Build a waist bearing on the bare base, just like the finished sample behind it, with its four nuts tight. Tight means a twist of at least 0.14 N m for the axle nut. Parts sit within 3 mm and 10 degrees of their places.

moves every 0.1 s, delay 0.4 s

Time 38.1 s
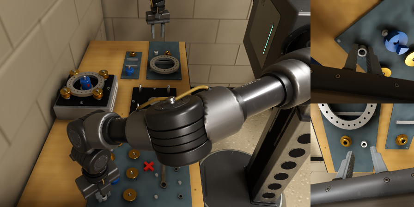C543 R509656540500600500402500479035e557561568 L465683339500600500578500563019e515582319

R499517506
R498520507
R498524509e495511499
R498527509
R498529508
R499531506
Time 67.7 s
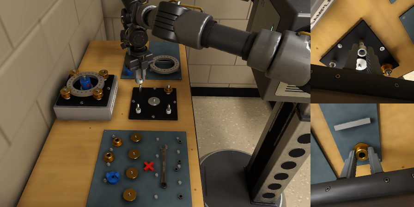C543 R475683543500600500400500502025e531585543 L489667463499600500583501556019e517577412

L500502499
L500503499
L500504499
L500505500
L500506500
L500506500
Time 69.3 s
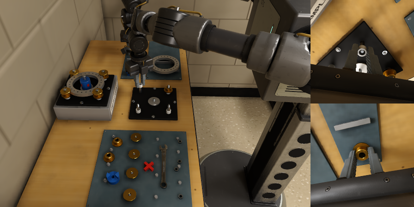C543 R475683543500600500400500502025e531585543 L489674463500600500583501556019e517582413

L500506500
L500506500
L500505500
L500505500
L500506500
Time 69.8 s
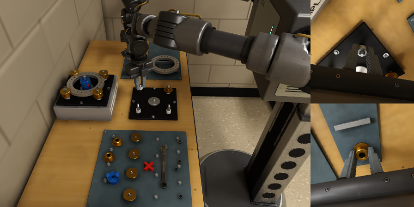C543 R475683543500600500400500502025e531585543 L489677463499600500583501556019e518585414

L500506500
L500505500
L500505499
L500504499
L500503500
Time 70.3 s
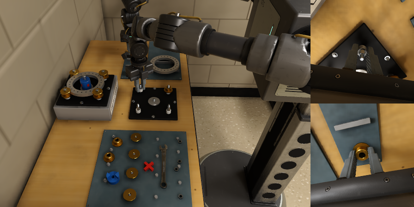C543 R475683543500600500400500502025e531585543 L489680463499600500583501556019e518587414

L500503500
hold
hold
L500500500
hold
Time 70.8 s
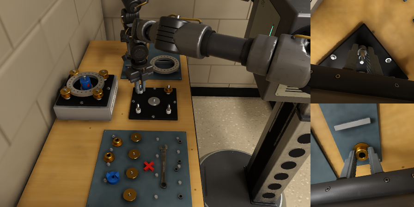C543 R475683543500600500400500502025e531585543 L489682463500600500583501556019e518588415

hold
hold
L499500500500500500519
hold
L500500500
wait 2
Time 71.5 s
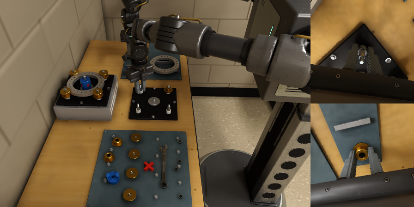C543 R475683543500600500400500502025e531585543 L489682463499600500583501556019e518588415

hold
L500493500
L501486499
L500481499
L500479500
L499476498
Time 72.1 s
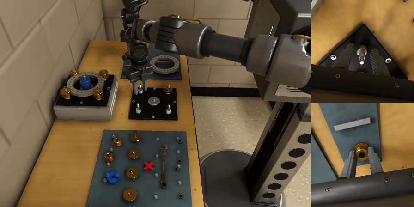C543 R475683543500600500400500502025e531585543 L489682463500600500583501556038e518588414

L500475495
L496480485
L493487475500501499500
L491495466
L490499461500501500500e485492461
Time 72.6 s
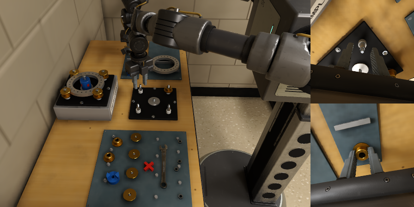C543 R475683543500600500400500502025e531585543 L489671462499600500583501556038e516579411

L490501457500502500500
L489501455
L488500455500502500500
L488502453
L488501453500502499500e494495460
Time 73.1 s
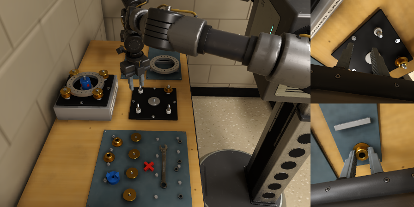C543 R475683543500600500400500502025e531585544 L485667447499600500584501554038e508575393

L488501453
L489501453500502500500
L490502454
L489501456500501500500
L489501460500502500500e502496472
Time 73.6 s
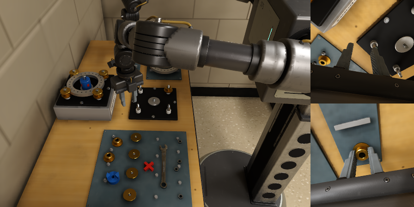C543 R475683543500600500400500502025e531585543 L478667423500600500586500551038e504573371

L490503463
L492506467
L494514476
L496520485
L498523494
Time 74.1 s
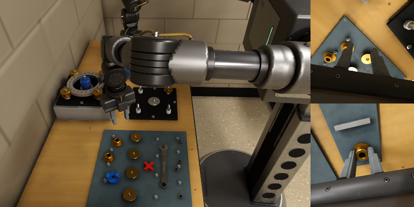C543 R475683543500600500400500502025e531585543 L472668401500600500587500549038e504572354

L499522498
L500521500
L501518500
L501512500
hold
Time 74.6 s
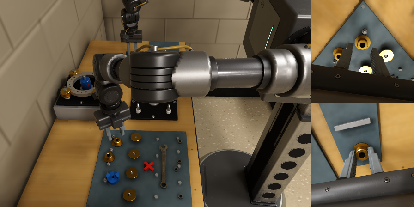C543 R475683543500600500400500502025e531585543 L470676392500600500587500549038e504578350

hold
L500500501500501500462
L500500500
hold
hold
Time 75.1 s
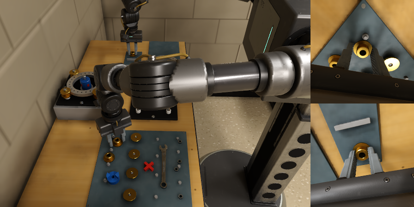C543 R475683543500600500400500502025e531585543 L470683392500600500587500549038e504582351

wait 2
R500493500
R500485500
R500479499
R501478498
R501477497
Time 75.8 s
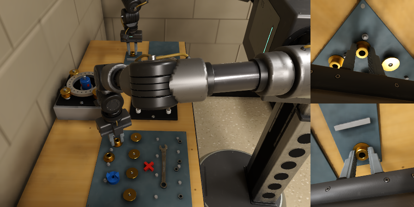C543 R475683543500600500400500502025e531585543 L470683392500600500588500548025e504582351

R503476494
R506479485500499500500
R510484477
R513490470
R515494466500499499500
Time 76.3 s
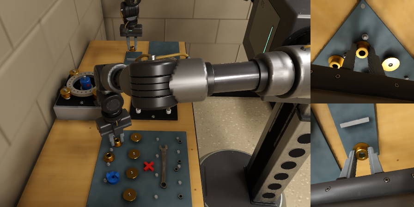C543 R475672542499600500400499502025e533577546 L470683392500600500588500548025e504582351

R517497462
R517498460499498500500
R516497458499498500500
R514497456
R509499453500499500500
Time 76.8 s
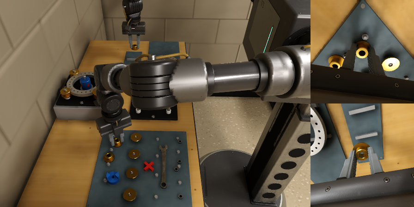C543 R481666529500600500400500500025e534572547 L470683392500600500588500548025e504582351

R505500452500498500500 L500500500
R504500453
R503499455500499500500
R503500458500499500500
R503500459500498500500
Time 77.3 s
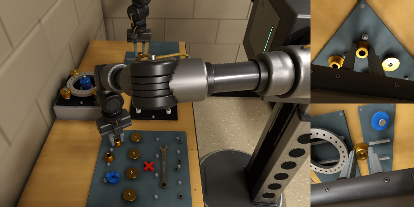C543 R488665506499600500400499498025e530572541 L470683392500600500588500548025e504582351

R503500462e489498472
R502500466499499500500
R502500469499499500500
R502500472
R501501475500499500500
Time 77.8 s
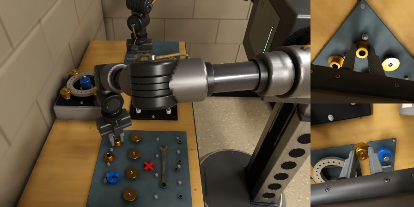C543 R489665483499600500400499495025e523572526 L470683392500600500588500548025e504582351

R500502478
R500504481
R499506483500499500500
R499505490
hold
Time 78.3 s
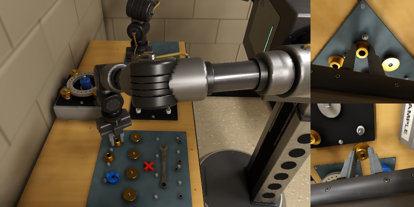C543 R489666469500600500400500493025e520573515 L470683392500600500588500548025e504582351

hold
hold
hold
R500501500
R500503500
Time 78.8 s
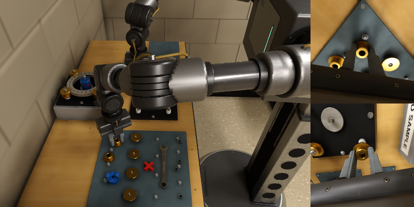C543 R489668463500600500400500493025e519575511 L470683392500600500588500548025e504582351

R501504501
R501505501
R500505500
R500505500
R500505500
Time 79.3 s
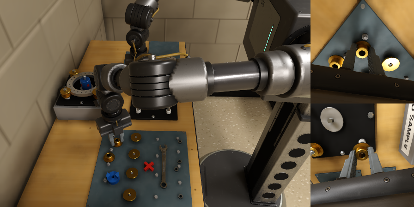C543 R489669463500600500400500492025e518576511 L470683392500600500588500548025e504582351

R500506501
R500506500
R500506500
R501505500
R501505500
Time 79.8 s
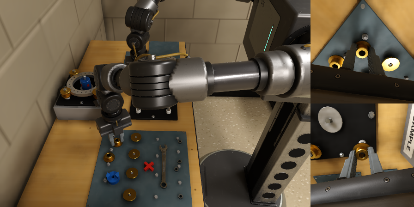C543 R489672463500600500400500492025e518578511 L470683392500600500588500548025e504582351

R500505500
R500506501
R500506501
R500506500
R500506500
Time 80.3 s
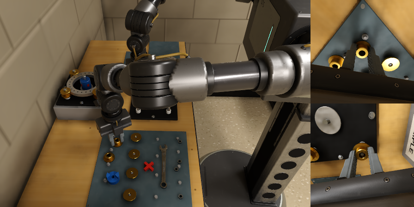C543 R489675463500600500400500492025e518580510 L470683392500600500588500548025e504582351

R500505500
R501504500
R501503501
hold
hold
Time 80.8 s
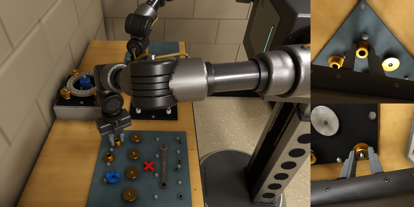C543 R489678463500600500400500493025e518582510 L470683392500600500588500548025e504582351

R500500500500500500500
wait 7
R500500500500500500515
hold
hold
hold
hold
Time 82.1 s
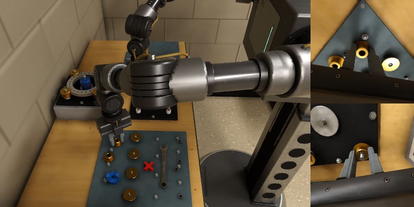C543 R489678463499600500400499493025e518582510 L470683392500600500588500548025e504582351

hold
R501494500
R501488501
R500481502
R499478504500501500500
R495479513
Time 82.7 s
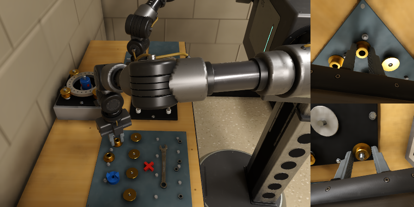C543 R489678463500600500400500492040e518582510 L470683392500600500588500548025e504582351

R491484524500502499504
R488490533500503499500
R487495539500503500507
R487498541500503500500
R486499541500503500503
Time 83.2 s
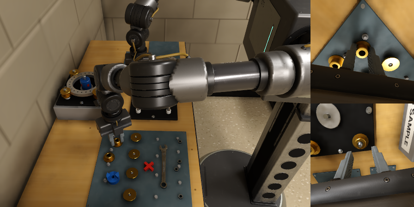C543 R487668468500600500400500494040e519575515 L470683392500600500588500548025e504582351

R486499538500503500500
R487499535500503500503
R488501529
R489504524501502500503
R489507517
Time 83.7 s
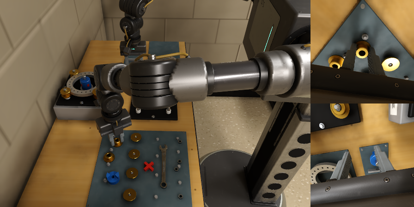C543 R480666489500600499400500500050e523574526 L470683392500600500588500548025e504582351

R490509510
R493507504500501501500
hold
hold
hold
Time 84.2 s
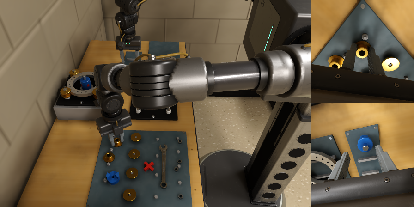C543 R475669500500600500400500503056e523575528 L470683392500600500588500548025e504582351

hold
R500505500
R500512500500501500500
R501519499500502499500
R500522499500502500500
R500521499500502500500
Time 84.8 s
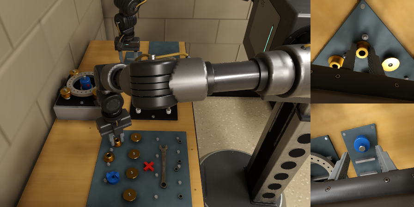C543 R474670500499600500400499503056e523576528 L470683392500600500588500548025e504582351

R500515500500502500500
R500508500
R500503500
hold
hold
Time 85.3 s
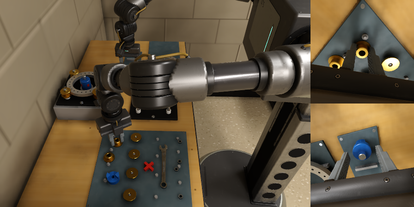C543 R474679500500600500400500506056e522583526 L470683392500600500588500548025e504582351

hold
R500499500500500500460
R500499500500500500460
R500500500500500500460
R500500500
hold
R500500500500500500460
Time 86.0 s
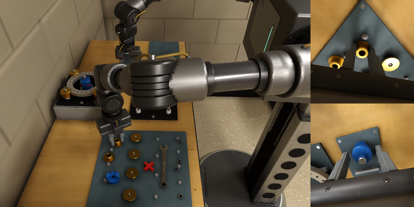C543 R474681500500600500400500507056e522584526 L470683392500600500588500548025e504582351

R500500500500500500460
hold
hold
hold
hold
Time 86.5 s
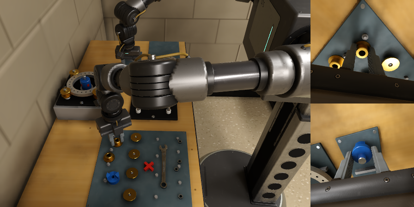C543 R474681500500600500400500507038e522584526 L470683392500600500588500548025e504582351

hold
L500492500
L500484500
L500479501
L501477501
L505475504
L510476508
L519483514
L526490520
L532496525e499495509
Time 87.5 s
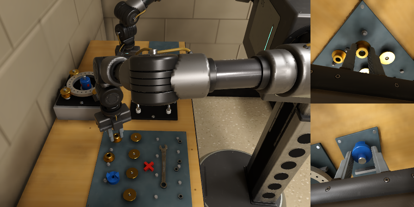C543 R474681500500600500400500507038e522584526 L470674392499600500588500548025e505575349

L534497528
L536497529
L537497529
L537498529
L536498529
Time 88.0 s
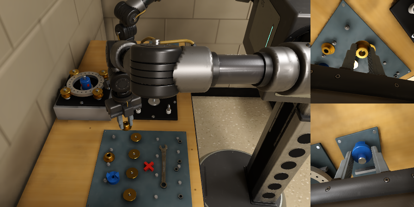C543 R474681500500600500400500507038e522584526 L482668401499600500588501548025e505571352

L534498528
L531498525e500498525
L527498522
L525498520
L522499518
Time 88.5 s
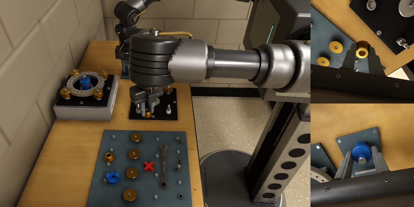C543 R474681500500600500400500507038e522584526 L501666416499600500588501548025e504572362

L519501516
L516504514
L513506511
L508505506
hold
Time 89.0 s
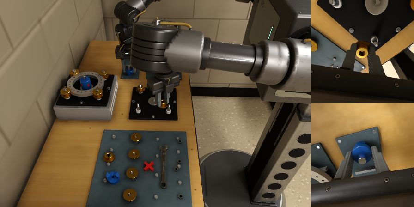C543 R474681500500600500400500507038e522584526 L514666427499600500588500548025e504572373

hold
hold
L500500500
L500502501
L501504501
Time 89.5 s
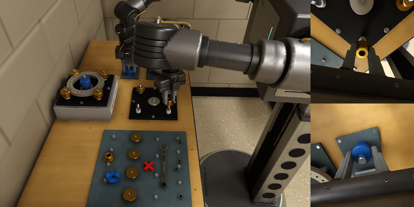C543 R474681500500600500400500507038e522584526 L519668430500600500588500548025e505574377

L501505500
L501505500
L500505500
L500505500
L500505500
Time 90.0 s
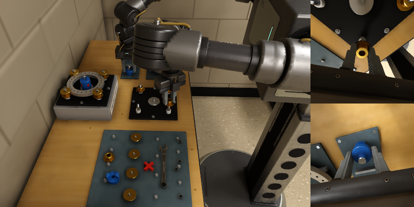C543 R474681500500600500400500507038e522584526 L519669431500600500588500548025e505575377

L500505500
L500506500
L500506500
L500506500
L500505500
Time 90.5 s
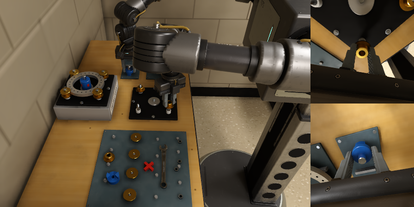C543 R474681500500600500400500507038e522584526 L519672431500600500588500548025e505578378

L500505500
L500505500
L500506500
L500506500
L500505500
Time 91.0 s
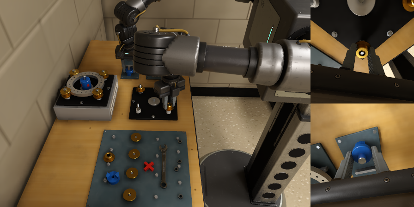C543 R474681500500600500400500507038e522584526 L519675431500600500588500548025e505580378

L500504500
L500504500
hold
hold
L500500500
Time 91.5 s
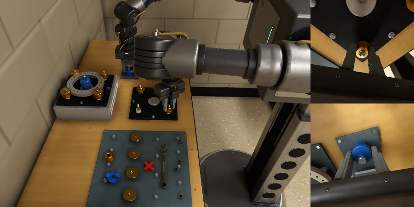C543 R474681500500600500400500507038e522584526 L519678431500600500588500548025e505583378

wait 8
L500500500500500500515
L500500500500500500513
hold
hold
hold
hold
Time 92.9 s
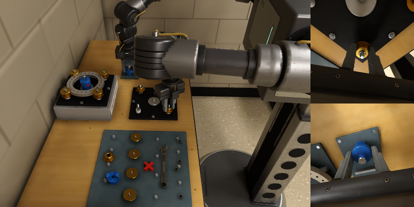C543 R474681500500600500400500507038e522584526 L519678431500600500588500548034e505583378

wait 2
L500494500
L500487500
L500481499
L499479499
L495480495
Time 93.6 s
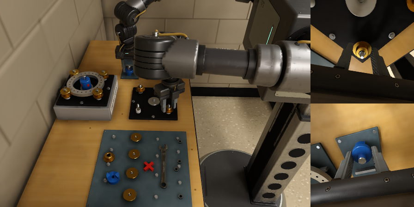C543 R474681500500600500400500507038e522584526 L519677431500600500588500548038e505582378

L489482489e500477489
L483489482500502500500e501476484
L479496477500504500500
L476501473500506499500
L472500471500507500500
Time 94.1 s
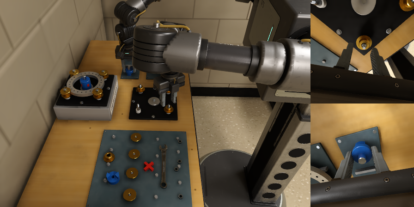C543 R474681500500600500400500507038e522584526 L517668428500600500588500548038e504574375

L470502469500508500500
L470502468500508500500
L468502466500508500500
L467502465500508500500
L466502464499509500500
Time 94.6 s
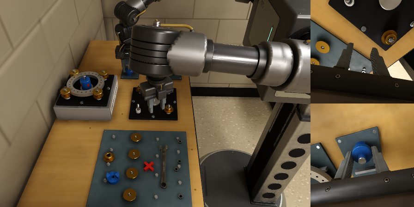C543 R474681500500600500400500507038e522584526 L504667415500600500592500538038e504570361

L466502465500509501500
L467502466500509501500
L468501467500508501500
L470501468499508500500
L471502470500507500500
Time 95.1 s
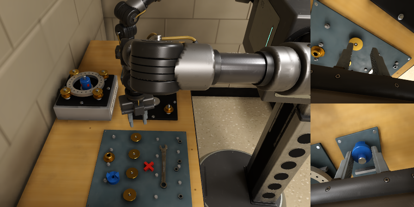C543 R474681500500600500400500507038e522584526 L486668397500600500597500524038e506570347

L473503473500506501500
L477504476500505501500e500500498
L483511481
L488517487500502500500
R501500500 L494522494
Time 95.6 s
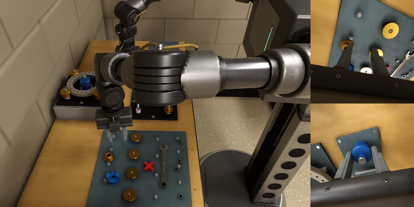C543 R474681500500600500400500507038e522584526 L470669381500600500599500510038e507571341

L496521498
L500521499
L500518499
L501511500
L500504500
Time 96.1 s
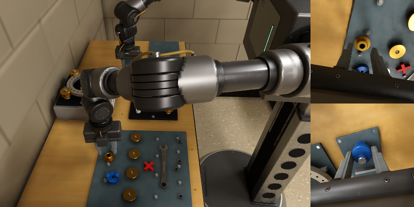C543 R474681500500600500400500507038e522584526 L464678375501600500600499506038e506576342

hold
L500500500500500501462
hold
hold
hold
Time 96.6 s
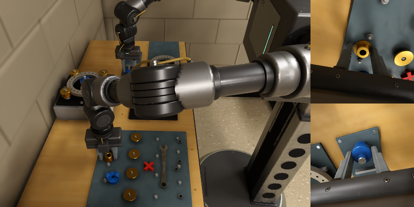C543 R474681500500600500400500507038e522584526 L464683375500600500600500507038e506580343

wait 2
L500492500
L501483500
L501476500
L502474502
L504475509
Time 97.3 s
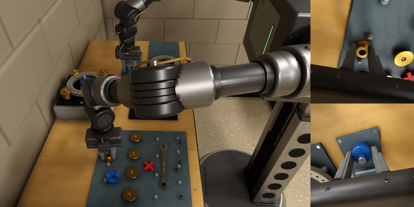C543 R474681500500600500400500507038e522584526 L464682375499600500600501507025e506579342

L507477518
L512485529499500499500
L515492538
L518497544
L519497546
